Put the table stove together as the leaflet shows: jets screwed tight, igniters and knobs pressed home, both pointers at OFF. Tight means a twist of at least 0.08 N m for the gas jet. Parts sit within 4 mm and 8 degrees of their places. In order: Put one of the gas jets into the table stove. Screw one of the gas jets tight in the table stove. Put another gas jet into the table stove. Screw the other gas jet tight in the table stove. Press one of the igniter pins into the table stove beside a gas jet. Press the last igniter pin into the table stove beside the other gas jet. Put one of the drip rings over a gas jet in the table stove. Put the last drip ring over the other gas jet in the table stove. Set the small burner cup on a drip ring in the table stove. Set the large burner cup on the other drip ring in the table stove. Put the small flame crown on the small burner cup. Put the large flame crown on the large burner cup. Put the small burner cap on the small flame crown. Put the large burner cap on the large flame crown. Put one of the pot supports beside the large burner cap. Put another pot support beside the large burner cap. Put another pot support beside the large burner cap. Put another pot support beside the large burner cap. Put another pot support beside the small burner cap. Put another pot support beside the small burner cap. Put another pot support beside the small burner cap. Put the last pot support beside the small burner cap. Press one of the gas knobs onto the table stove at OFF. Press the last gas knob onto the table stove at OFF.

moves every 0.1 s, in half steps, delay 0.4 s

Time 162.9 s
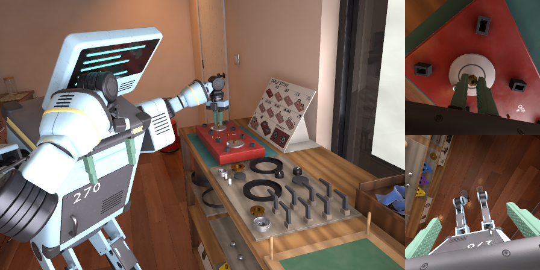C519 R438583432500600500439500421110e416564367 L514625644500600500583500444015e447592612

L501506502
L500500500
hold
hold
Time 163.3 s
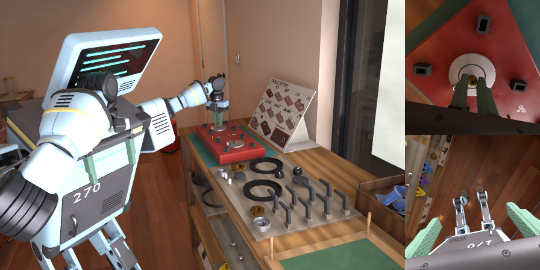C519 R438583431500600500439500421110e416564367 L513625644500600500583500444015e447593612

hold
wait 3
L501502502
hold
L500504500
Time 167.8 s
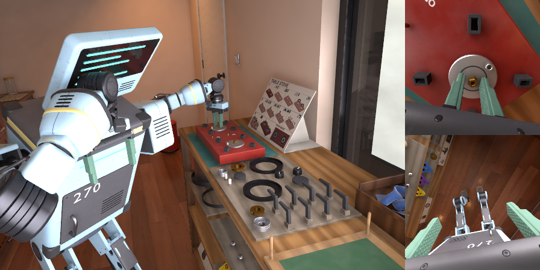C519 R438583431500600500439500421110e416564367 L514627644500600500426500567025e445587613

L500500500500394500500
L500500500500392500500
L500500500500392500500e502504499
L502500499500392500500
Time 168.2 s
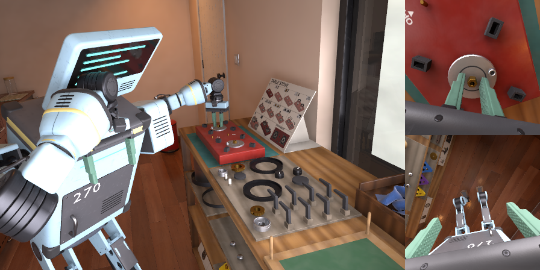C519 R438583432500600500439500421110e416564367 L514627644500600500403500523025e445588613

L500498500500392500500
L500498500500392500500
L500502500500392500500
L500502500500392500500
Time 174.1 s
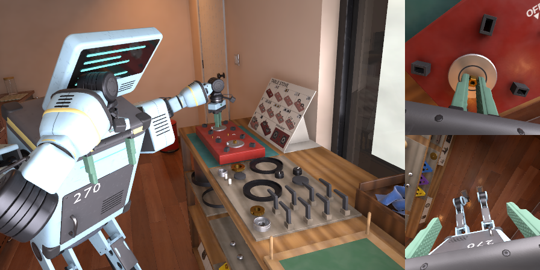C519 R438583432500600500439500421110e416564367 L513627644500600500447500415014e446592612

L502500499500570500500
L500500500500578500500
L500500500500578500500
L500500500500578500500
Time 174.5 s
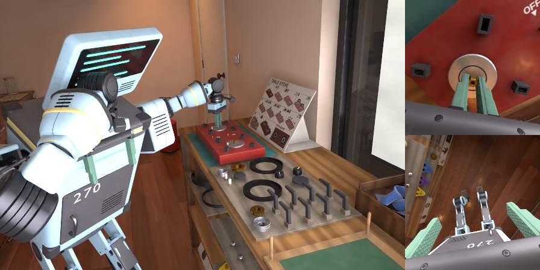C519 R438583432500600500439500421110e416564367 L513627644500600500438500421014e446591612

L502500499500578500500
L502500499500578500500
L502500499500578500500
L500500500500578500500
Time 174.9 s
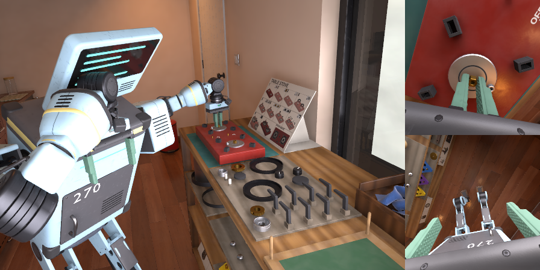C519 R438583432500600500439500421110e416564367 L514627644500600500406500467014e445590612

L500500500500578500500
L500500500500578500500
L500500500500560500500
L500500500500530500500
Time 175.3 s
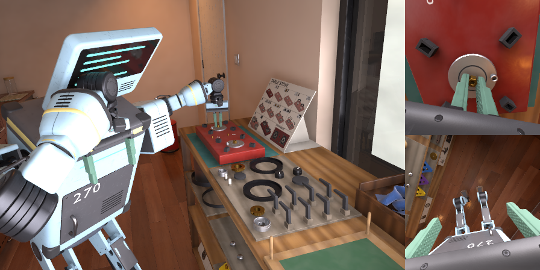C519 R438583432500600500439500421110e416564367 L514627644500600500403500524014e445589612

hold
hold
L500500500500500500514
L500500500500500500511
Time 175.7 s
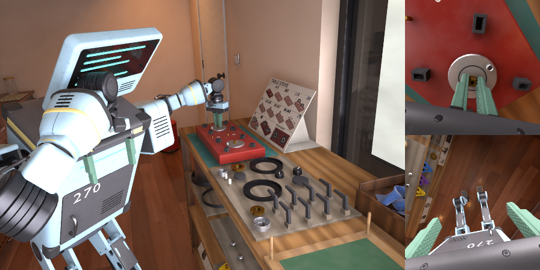C519 R438583432500600500439500421110e416564367 L514627644500600500425500567014e445588613

hold
hold
hold
hold
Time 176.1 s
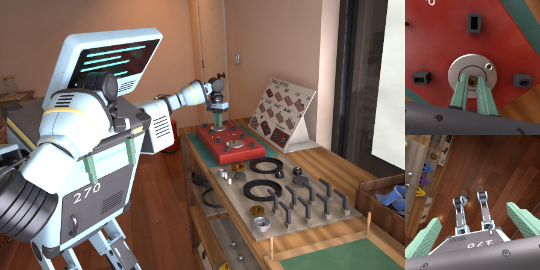C519 R438583431500600500439500421110e416564367 L514627644500600500427500568028e445588612

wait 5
L500500500500486500500
L500500500500462500500
L500500500500444500500
L500500500500438500500
L500500500500438500500
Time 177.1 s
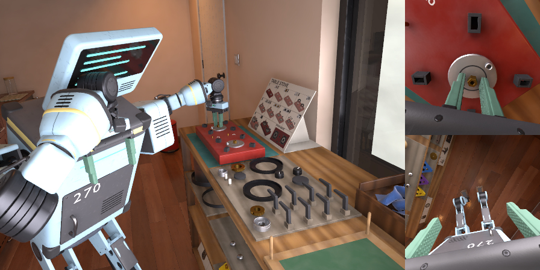C519 R438583432500600500439500421110e416564367 L514627644500600500426500567025e445588612

L500500500500438500500
L500500500500438500500
L500500500500438500500
L502500499500438500500
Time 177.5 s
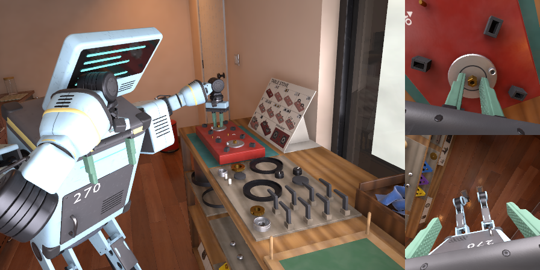C519 R438583432500600500439500421110e416564367 L514627644500600500405500532025e445590612

L500500500500438500500
L500500500500438500500
L499500498500438500500
L499500498498438501500
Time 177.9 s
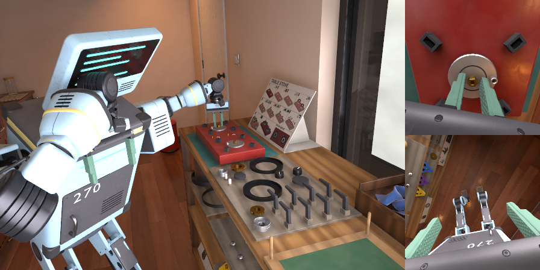C519 R438583432500600500439500421110e416564367 L514627644500600500401500486025e446591612

L498500501498436501500
L499500503501436502500
L500500500501438502500
L500500500500438500500
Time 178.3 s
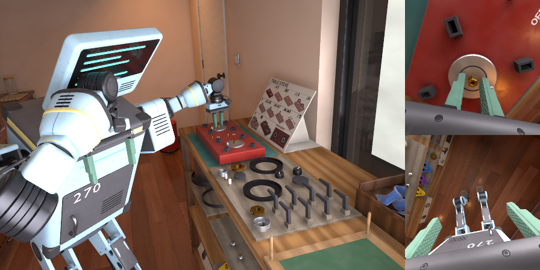C519 R438583432500600500439500421110e416564367 L514627644500600500418500443025e446593612

L500500500500438500500
L500500500500438500500
L500500500500438500500
L500500500500438500500
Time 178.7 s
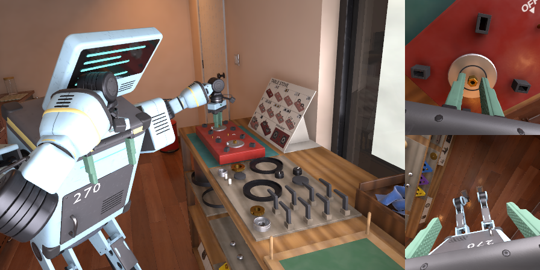C519 R438583432500600500439500421110e416564367 L513627644500600499452499412025e447594612

L500500500500438500500
L500500500500438500500
L500500500500438500500
L502500499500438500500
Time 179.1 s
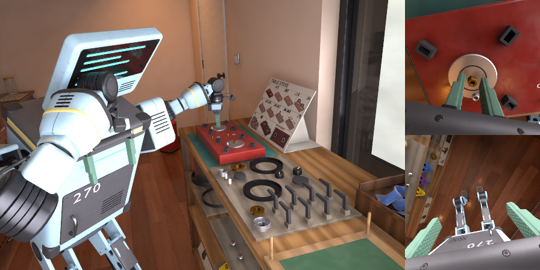C519 R438583432500600500439500421110e416564367 L513627644500600499497499400025e448596611

L502500499500438500500
L500500500500438500500
L500500500500452500500
L500500500500476500500
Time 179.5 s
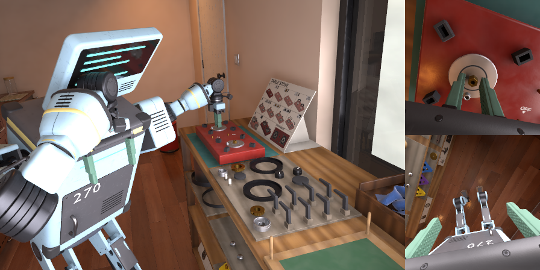C519 R438583432500600500439500421110e416564367 L513627644501600499542499409025e449599611

hold
hold
hold
hold
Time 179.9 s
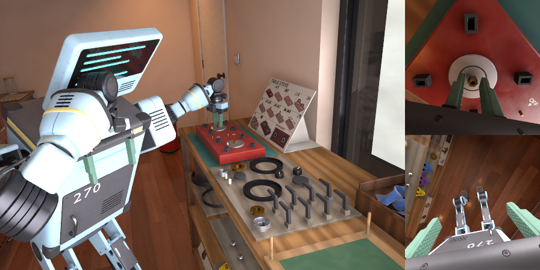C519 R438583432500600500439500421110e416564367 L513627644501600500573499432025e450600611

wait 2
L502500499500500500495
hold
L500500500500500500495
hold
L500500500500500500495
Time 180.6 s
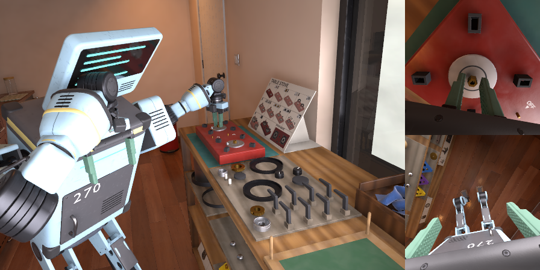C519 R438583432500600500439500421110e416564367 L513627644501600500574499432020e450600610

hold
hold
hold
L500500500500500500496
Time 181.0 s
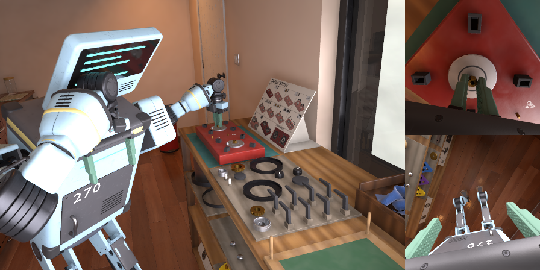C519 R438583432500600500439500421110e416564367 L513627644501600500574499433014e450600611

L500500500500500500505
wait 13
L502500499500518500500
L502500499500550500500
L500500500500574500500
L500500500500580500500
L500500500500580500500
L502500499500580500500
L502500499500580500500
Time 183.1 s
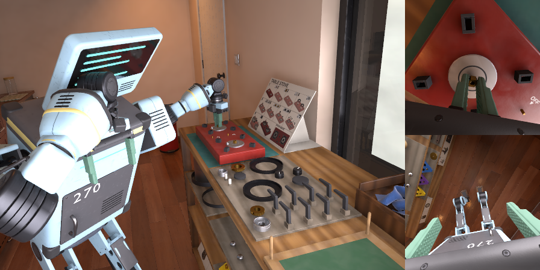C519 R438583432500600500439500421110e416564367 L513627644500600500556499417014e449599611

L502500499500580500500
L500500500500580500500
L500500500500580500500
L500500500500582500500
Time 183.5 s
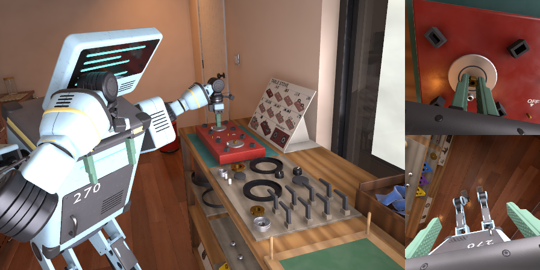C519 R438583432500600500439500421110e416564367 L513627644500600499499499400014e448597611

L500500500500582500500
L500500500500580500500
L500500500500580500500
L500500500500580500500
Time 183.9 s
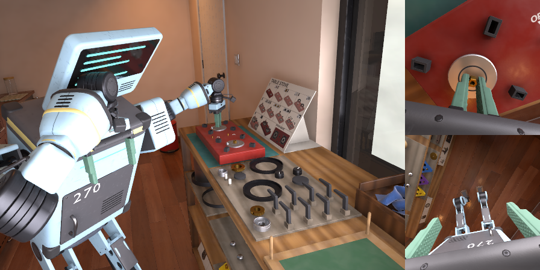C519 R438583432500600500439500421110e416564367 L514627644500600499443499418014e447594612

L500500500500580500500
L500500500500580500500
L500500500500580500500
L500500500500580500500
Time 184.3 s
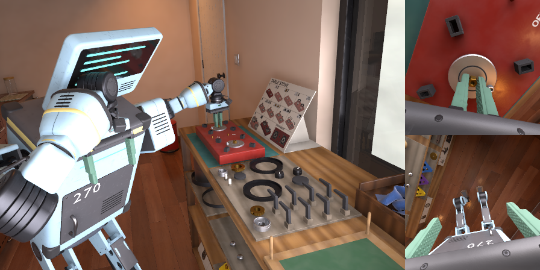C519 R438583431500600500439500421110e416564367 L514627644499600500406499465014e447593612

L500500500500580500500
L500500500500580500500
L500500500500562500500
L500500500500532500500
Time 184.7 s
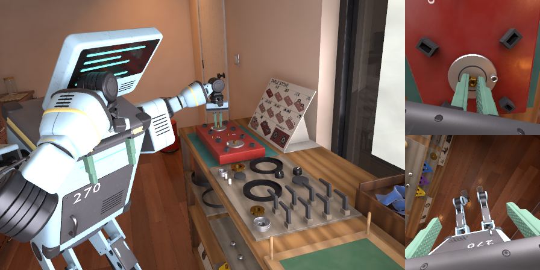C519 R438583431500600500439500421110e416564367 L514627644499600500403499523014e446591612

hold
hold
L500500500500500500515
L500500500500500500511
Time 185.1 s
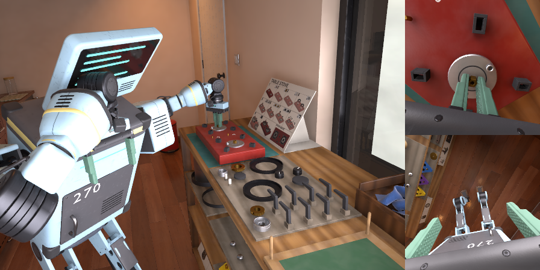C519 R438583432500600500439500421110e416564367 L514627644499600500426499567014e445590612

hold
hold
hold
hold
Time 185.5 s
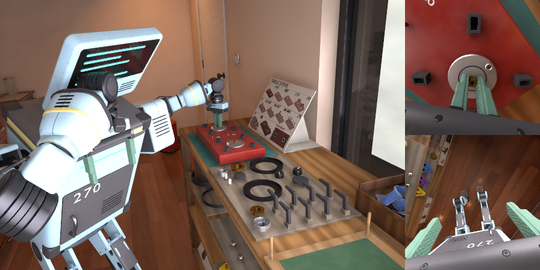C519 R438583432500600500439500421110e416564367 L514627644499600500427499568022e445590612

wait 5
L500500500500486500500
L500500500500462500500
L500500500500444500500
L500500500500438500500
L500500500500438500500
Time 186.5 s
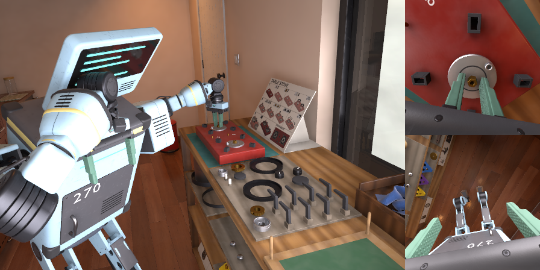C519 R438583432500600500439500421110e416564367 L514627644499600500426499567025e445590612

L500500500500438500500
L500500500500438500500
L500500500500438500500
L500500500500438500500
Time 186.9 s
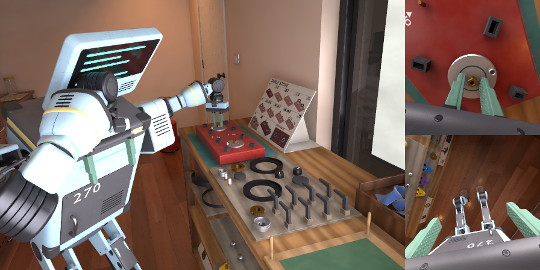C519 R438583432500600500439500421110e416564367 L514627644499600500405499532025e446592612

L500500500500438500500
L500500500500438500500
L500500500500438500500
L500500500498436501500
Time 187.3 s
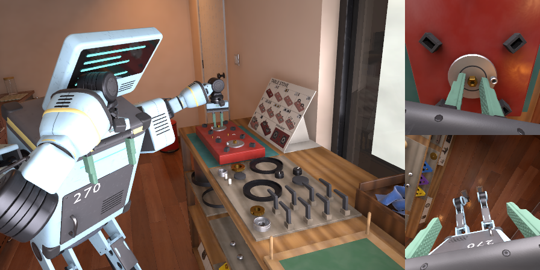C519 R438583432500600500439500421110e416564367 L514627644500600500401500487025e447593612

L500500500498436501500
L500500500501438502500
L500500500501438502500
L500500500500438500500
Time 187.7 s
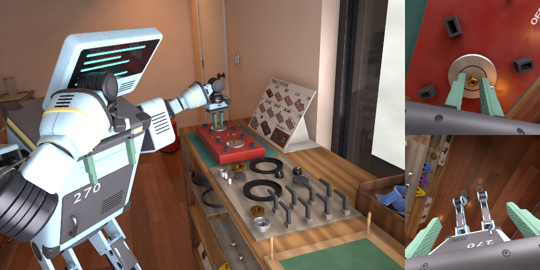C519 R438583432500600500439500421110e416564367 L514627644500600500417500444025e448595612

L500500500500438500500
L500500500500438500500
L502500499500438500500
L500500500500438500500
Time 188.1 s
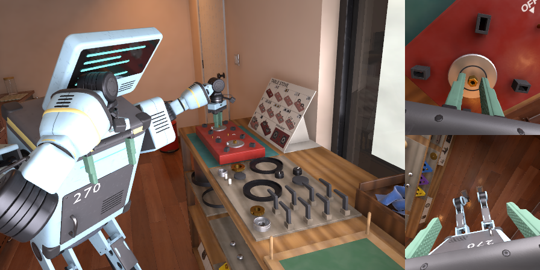C519 R438583431500600500439500421110e416564367 L513627644499600499452499412025e449597611

L499500498500438500500
L500500500500438500500
L502500499500438500500
L500500500500438500500
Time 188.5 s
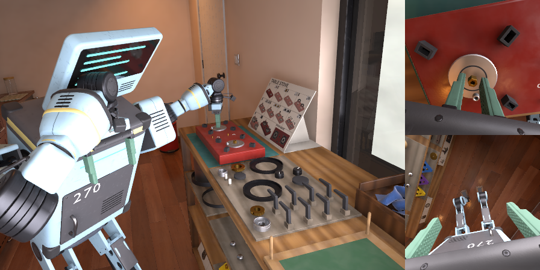C519 R438583432500600500439500421110e416564367 L513627644500600499491499400025e449599611

L500500500500438500500
L500500500500438500500
L500500500500452500500
L498500501500476500500
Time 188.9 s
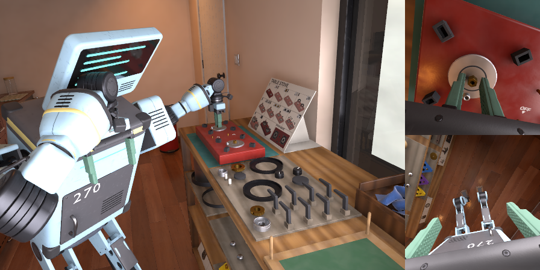C519 R438583432500600500439500421110e416564367 L513627644500600499542499409025e451602610

hold
hold
hold
hold
